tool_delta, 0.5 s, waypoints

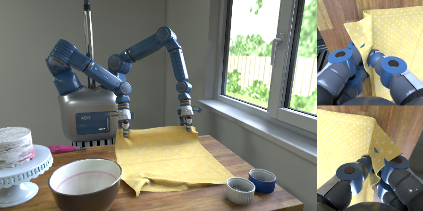R -161 390 1044, 9 94 -32, -28 33 90, 0, tips 0 -4 116, 17 10 120, -18 9 120. L 156 390 1129, 9 94 -32, 21 -33 -92, 0, tips 0 6 116, 16 -9 120, -17 -8 120. Camera 469, 0 23 97, 100 -1 0

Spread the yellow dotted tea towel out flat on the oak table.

R504427456516501494500t500504497i498495498m503496499 L505572456485501505500t500494497i499504498m502503498
